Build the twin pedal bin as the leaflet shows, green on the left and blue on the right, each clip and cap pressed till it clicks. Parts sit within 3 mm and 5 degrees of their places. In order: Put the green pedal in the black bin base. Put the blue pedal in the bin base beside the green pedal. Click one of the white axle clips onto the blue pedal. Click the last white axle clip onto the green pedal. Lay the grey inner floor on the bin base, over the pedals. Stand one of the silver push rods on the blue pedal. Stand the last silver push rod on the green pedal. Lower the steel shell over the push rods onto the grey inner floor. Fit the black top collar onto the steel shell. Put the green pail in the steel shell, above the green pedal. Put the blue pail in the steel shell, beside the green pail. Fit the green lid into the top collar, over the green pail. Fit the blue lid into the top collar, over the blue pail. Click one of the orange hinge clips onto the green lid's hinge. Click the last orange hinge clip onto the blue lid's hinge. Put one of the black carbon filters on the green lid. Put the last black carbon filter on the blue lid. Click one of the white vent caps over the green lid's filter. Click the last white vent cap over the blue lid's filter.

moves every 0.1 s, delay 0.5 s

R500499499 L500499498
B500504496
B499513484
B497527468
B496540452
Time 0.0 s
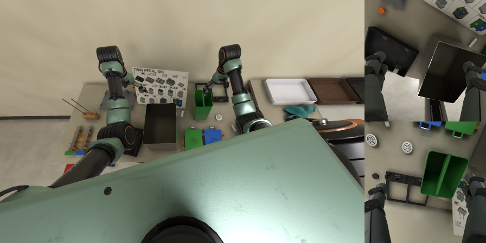C566 R550648369499600499404499472126t500425646i512574647m488574647e569616295 L430641355499600500596501528126t500575645i512426647m488426647e444604279

R494496495 B496550440
B497557432
B497562427
L499500501 B497561428
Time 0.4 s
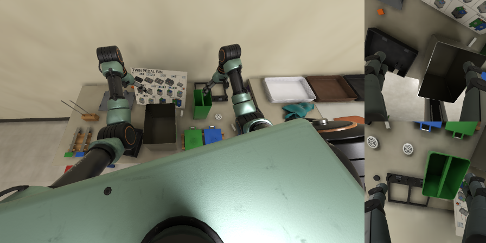C566 R550648368499600499404499472126t500425646i512574647m488574647e568616296 L430641355499600500596501528126t500575645i512426647m488426647e443604278

B497558430
B497552437
B497541450
R503500499 B497531462
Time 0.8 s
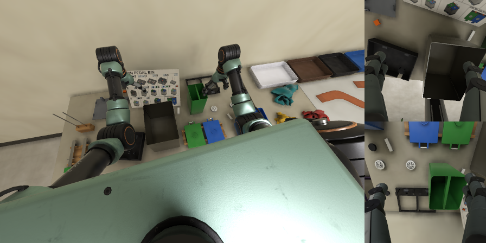C566 R549648369499600499404499472126t500425646i512574647m488574647e569616298 L430641355499600500596501528126t500575645i512426647m488426647e445604279

B498516479
hold
hold
hold
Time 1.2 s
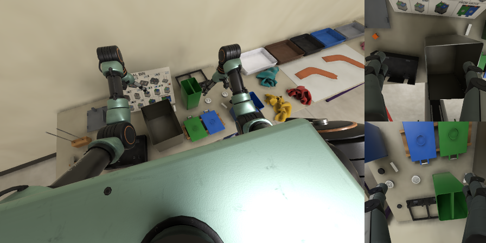C566 R550648369499600499404499472126t500425646i512574647m488574647e571616298 L430642356500600500596500528126t500575645i512426647m488426647e446604280

hold
hold
hold
hold
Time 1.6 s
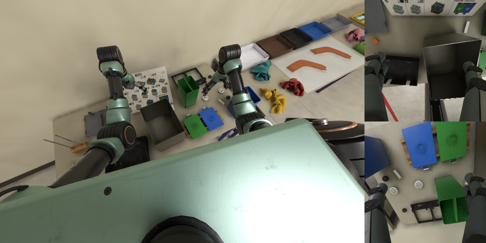C566 R551648369499600499404499472126t500425646i512574647m488574647e571616296 L431642356500600500596500528126t500575645i512426647m488426647e445604280

hold
hold
hold
R500503499e498504501 L500504498e499503501
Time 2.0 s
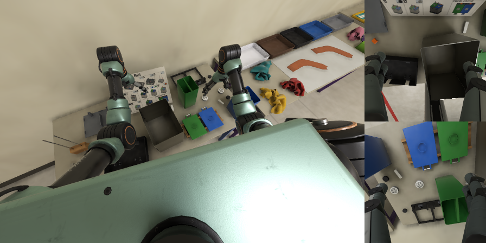C566 R550648368499600499404499472126t500425646i512574647m488574647e569616295 L430642355499600500596501528126t500575645i512426647m488426647e444604279

R499511498e498512501 L499511498e499511501
R499519498e498519501 L499520498e499518501
R499525498e498522500 L499525499e499521501
R500525499e498522500 L500526499e499521500
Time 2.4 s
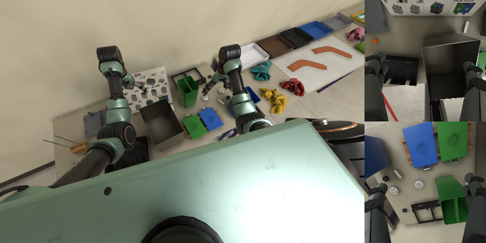C566 R550648368499600499404499472126t500425646i512574647m488574647e569616295 L430642355499600500596501528126t500575645i512426647m488426647e444604279

R500523499e498521501 L500522499e499520501
R500519499e499520502 L500519498e499520501
R499519498e499521502 L499518498e499520501
R499516498e499520503 L499517498e499520502
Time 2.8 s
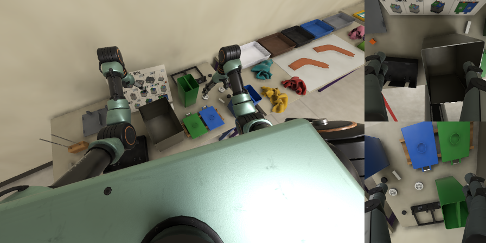C566 R550649369499600499404499472126t500425646i512574647m488574647e570615295 L430642355499600500596501528126t500575645i512426647m488426647e444603279

R500510499e499516503 L499510499e499515503
L500503499
R500499499
hold
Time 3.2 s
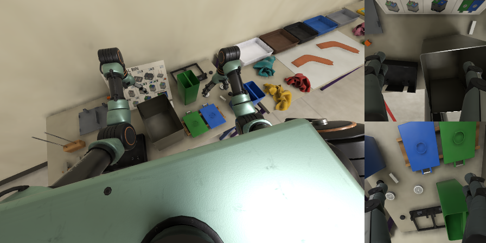C566 R550650368499600499404499472126t500425646i512574647m488574647e569615294 L430643355499600500596501528126t500575645i512426647m488426647e444603279

hold
hold
L492501495t500492500i500509500m500509500
L483502490t500488500i500512500m500512500
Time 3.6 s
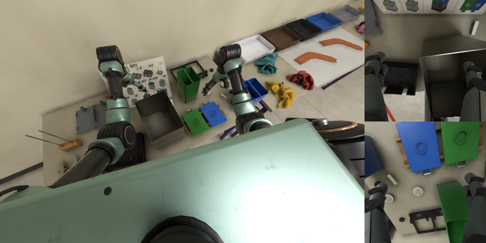C566 R550648369499600499404499472126t500425646i512574647m488574647e570616295 L430641355499600500596501528126t500575645i512426647m488426647e444604279

L472505482500499500500t500489500i500511500m500511500
L464507477t500491500i500511500m500511500
L458508473t500493500i500511500m500511500
L456508472500499500500t500494500i500511500m500511500
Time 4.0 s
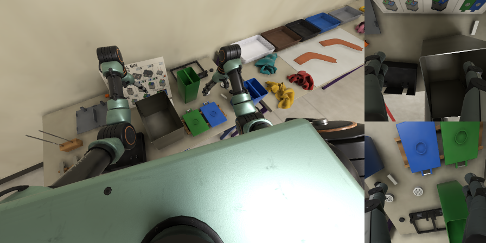C566 R550648369499600499404499472126t500425646i512574647m488574647e569616295 L429642355499600500596501528126t500573646i512429647m488429647e443604279

L456509471t500494500i500511500m500511500
L458510471500499500500t500494500i500511500m500511500
L459512468500499500500t500493500i500511500m500511500
L463513466500499500500t500492500i500511500m500511500
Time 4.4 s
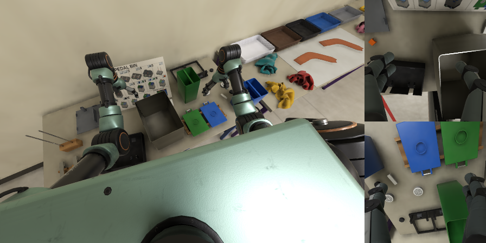C566 R550648368499600499404499472126t500425646i512574647m488574647e569616295 L418644348499600500596501529101t500560646i512442647m488442647e437608274

L466515464500498500500t500491500i500505500m500505500
L468517462500498500500t500491500i500505500m500505500
L472520460500498500500t500491500
L474523459500498500500t500496500i500501500m500501500
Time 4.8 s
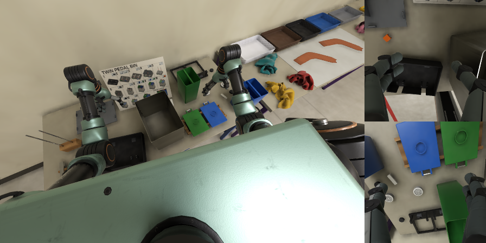C566 R550648369499600499404499472126t500425646i512574647m488574647e570616295 L400648336499600500595501530080t500553646i512456647m488456647e424614265

L476523460t500495499i500506499m500506499
L476523461500498500500i500501500m500501500
L476522461t500494499i500504499m500504499
L475520461500498500500t500498500i500498500m500498500
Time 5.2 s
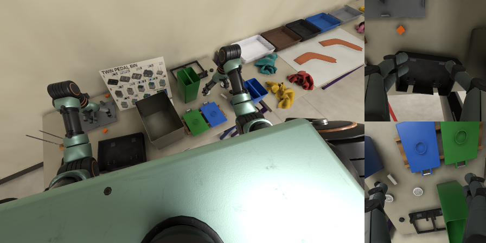C566 R550648369499600499404499472126t500425646i512574647m488574647e570616295 L386655322499600500595501532062t500542646i512464647m488464647e411617250

L472518460500498500500
L470516461500498500500
L468514461500498500500
L467511462
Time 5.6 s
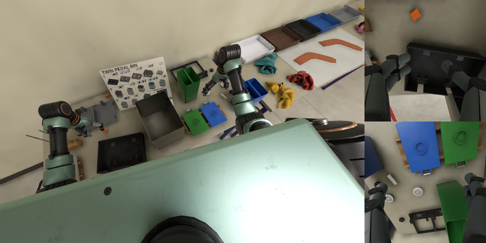C566 R550648369499600499404499472126t500425646i512574647m488574647e570616295 L376665306499600500594501535052t500537645i512467647m488467647e401617232

L466509463500498500500
L464507463
L463506464500498500500
L462505464
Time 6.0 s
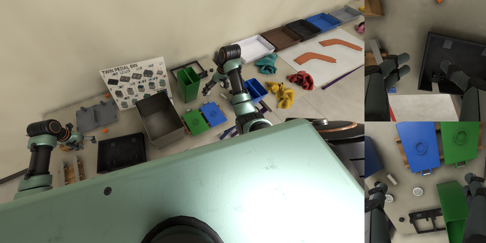C566 R550648369499600499404499472126t500425646i512574647m488574647e570616296 L362674288499600500593501538052t500535645i512466646m488466646e388608212

L463505465501499500500
L464504466500499500500
L469504470500498501500
L474503475
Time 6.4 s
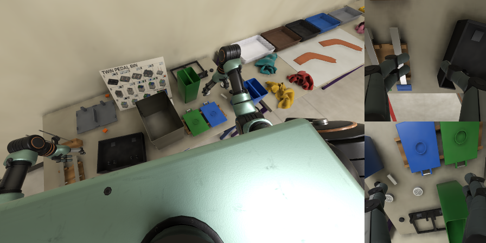C566 R550648369499600499404499472126t500425646i512574647m488574647e570616296 L349677275500600500592501539052t500535645i512466646m488466646e381599205

L482502482
L488500487
L495499493
hold
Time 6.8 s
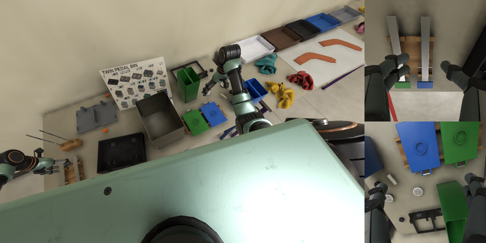C566 R550648369499600499404499472126t500425646i512574647m488574647e570616296 L333680261500600500591500541052t500535645i512466646m488466646e376590201

hold
hold
hold
hold
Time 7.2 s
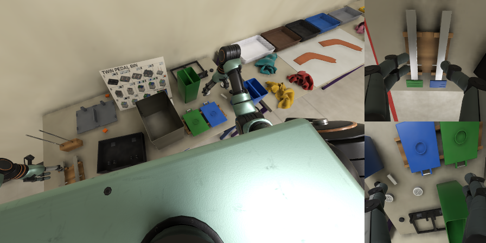C566 R550648369499600499404499472126t500425646i512574647m488574647e570616296 L326681254499600500591501542052t500535645i512466646m488466646e375587200

L502498499
hold
L502498499
L502498499
hold
L501499499
L499503497500499500500
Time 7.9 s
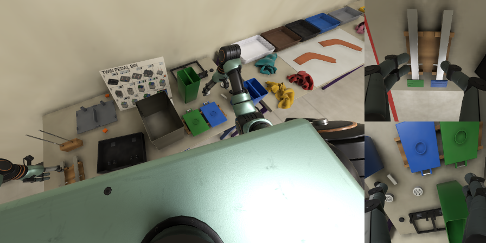C566 R550648369499600499404499472126t500425646i512574647m488574647e570616296 L326681254499600500591501542052t500535645i512466646m488466646e375587200

L496508494
L493515491500499500500
L492520489500498500500
L493521490
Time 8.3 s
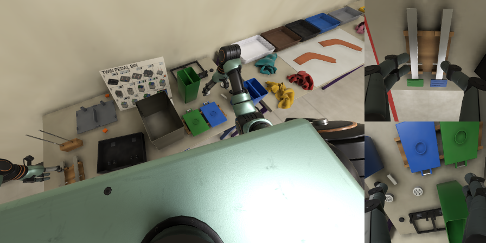C566 R550648369499600499404499472126t500425646i512574647m488574647e570616296 L326680254499600500591501542052t500535645i512466646m488466646e374587199

L494518491500499500500
L495514493500499500500
L497509495
L499504497
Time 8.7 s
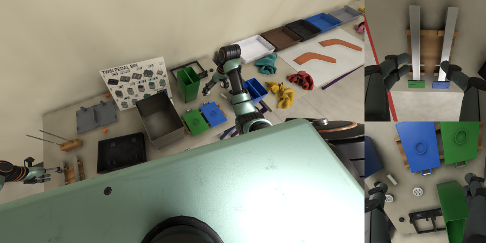C566 R550648369499600499404499472126t500425646i512574647m488574647e570616296 L324684252499600500590501543052t500535645i512466646m488466646e376590201

hold
hold
hold
hold
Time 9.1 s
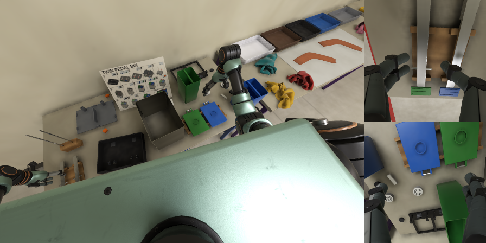C566 R550648369499600499404499472126t500425646i512574647m488574647e570616296 L321692248500600500589500545052t500535645i512466646m488466646e379596207

hold
L500498499
hold
hold
hold
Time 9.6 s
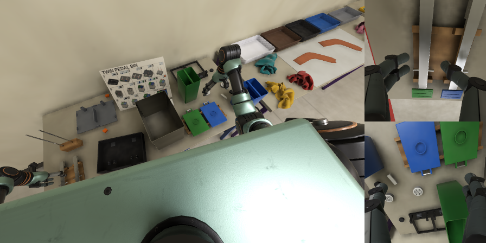C566 R550648369499600499404499472126t500425646i512574647m488574647e570616296 L321694248500600500589500545052t500535645i512466646m488466646e379597208

L500503500t500499500i500501500m500501500
L500508501t500493499i500505499m500505499
L501514501t500497500i500503500m500503500
L501516501500500501500t500494500i500505500m500505500
L501513501t500487497i500511498m500511498
R501499499 L502508500t500497500i500502500m500502500
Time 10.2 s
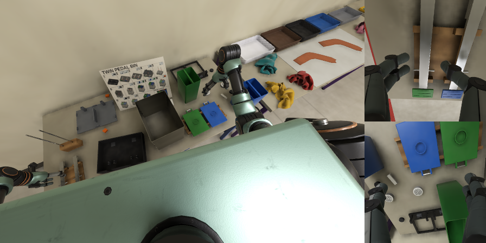C566 R550648369499600499404499472126t500425646i512574647m488574647e570616296 L321694248500600500589500545052t500535645i512466646m488466646e379597208

L502503500t500504501i500498501m500498501
hold
hold
hold
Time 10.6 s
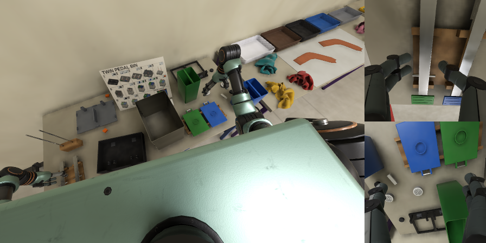C566 R550648369499600499404499472126t500425646i512574647m488574647e570616296 L320700248500600500589500545042t500529645i512470646m488470646e381601215

Lt500496500i500505500m500504500
Lt500495500m500505500
Lt500495500i500505500m500505500
Lt500495500i500505500m500505500
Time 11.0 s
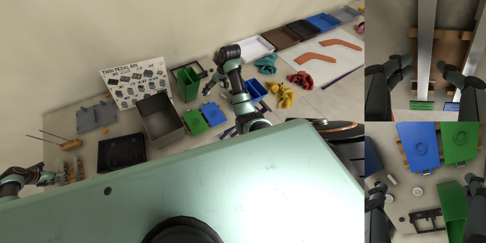C566 R550648369499600499404499472126t500425646i512574647m488574647e570616296 L320702248499600500589501545040t500529645i512471647m488471647e381601216

Lt500495500i500505500m500505500
Lt500495500i500505500m500505500
Lt500495500i500505500m500505500
Lt500495500i500505500m500505500
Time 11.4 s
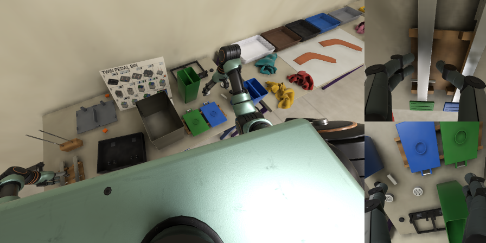C566 R550648369499600499404499472126t500425646i512574647m488574647e570616296 L320702248499600500589501545035t500526645i512475647m488474647e381601216

Lt500495500i500506500m500506500
Lt500497499i500503499m500503499
Lt500488495i500510496m500510496
Lt500480490i500516493m500516493
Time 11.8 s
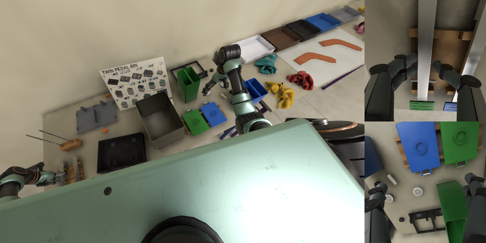C566 R550648369499600499404499472126t500425646i512574647m488574647e570616296 L320702248499600500589501545022t500520645i512481647m488480647e381601216

Lt500477488i500518492m500518492
L501498499t500477489m500518493
Li500518493
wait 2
L500491499
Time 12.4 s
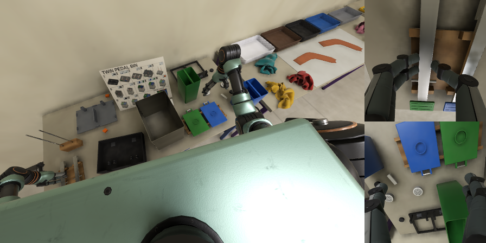C566 R550648369499600499404499472126t500425646i512574647m488574647e570616296 L320702248499600500589501545017t500517645i512483646m488483647e381601216

L500483499
L500473499
L503465500
L510463503500501500500
L520468507500502500500
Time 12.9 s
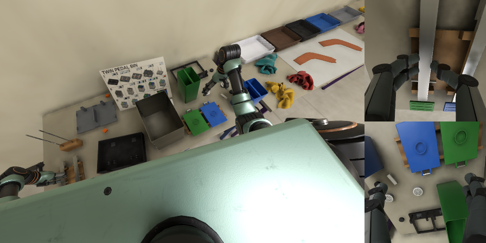C566 R550648369499600499404499472126t500425646i512574647m488574647e570616296 L321701248499600500589501545016t500516645i512483646m488483646e381601215

L530480512500503499500
L536491515500504499500
L539497517500504500500
L539499517501504500500
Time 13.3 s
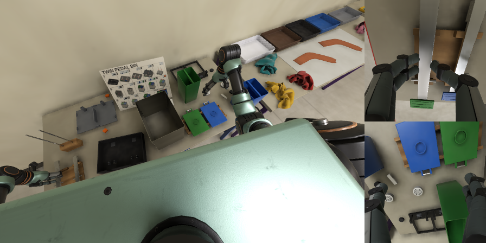C566 R550648369499600499404499472126t500425646i512574647m488574647e570616296 L321690249499600500589501545016t500516645i512483646m488483647e377593204

L539499517501504499500
L538499517500504499500
L538498516500503500500
L538498515500503500500
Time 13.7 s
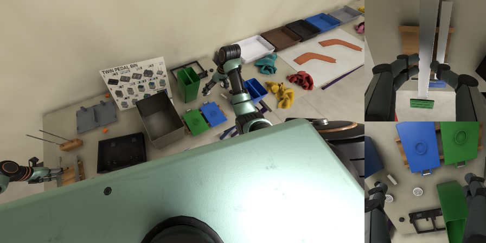C566 R550648369499600499404499472126t500425646i512574647m488574647e570616296 L333684254499600500591501541016t500516645i512483646m488483647e376588197

L539499515500504499500
L538499516500504499500
L538498517500504500500
L540497517500504500500
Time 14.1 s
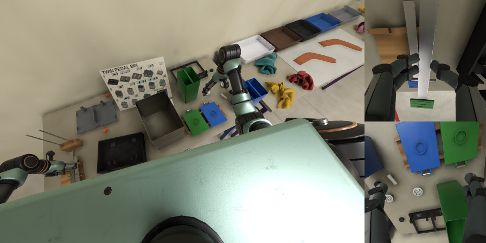C566 R550648369499600499404499472126t500425646i512574647m488574647e570616296 L347684261499600500593501536016t500516645i512483646m488483647e378590195

L541498517500504500500
L538498517500504500500
L532499514500503500500
L526498511500503500500
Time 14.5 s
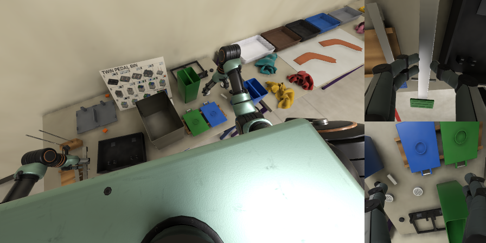C566 R550648369499600499404499472126t500425646i512574647m488574647e570616296 L362684267500600500595500532016t500516645i512483646m488483647e384598195

L519499507
L513499505
L507499502500501500500
hold
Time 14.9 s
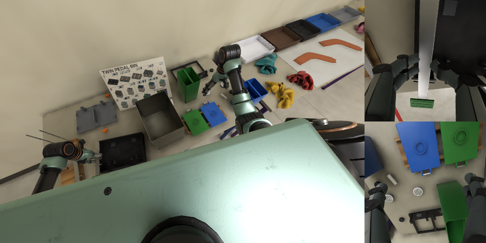C566 R550648369499600499404499472126t500425646i512574647m488574647e570616296 L378684274499600500597501526016t500516645i512483646m488483647e394609197

hold
hold
hold
hold
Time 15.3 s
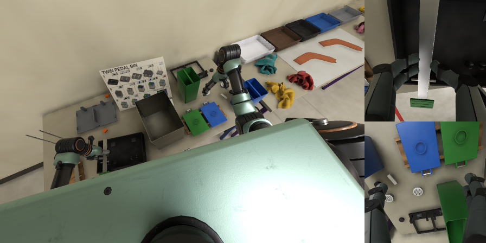C566 R550648369499600499404499472126t500425646i512574647m488574647e570616296 L387684279499600500597501523016t500516645i512483646m488483647e402616200

L500500499
hold
hold
Lt500479490m500519492
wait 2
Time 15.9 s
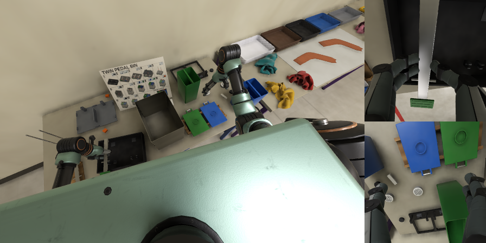C566 R550648369499600499404499472126t500425646i512574647m488574647e570616296 L387684279499600500597501522016t500516645i512483646m488483647e402616200

L501501499499500500500
L501503500
L501504500498500499500
L500504500
L500505500498499500500
L501505500498499500500
L501504500
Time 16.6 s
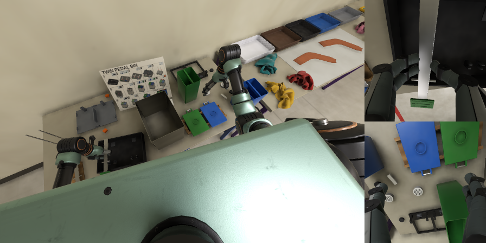C566 R550648369499600499404499472126t500425646i512574647m488574647e570616296 L387685279499600499597501523016t500516645i512483646m488483647e403616201

L501504499498500499500
L501504499
L501504499
L500505499
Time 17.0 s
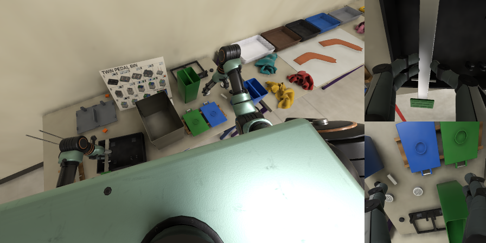C566 R550648369499600499404499472126t500425646i512574647m488574647e570616296 L387687279500600497597501523016t500516645i512483646m488483647e405618203

L500504499
L501504499
L501504499
L501504500
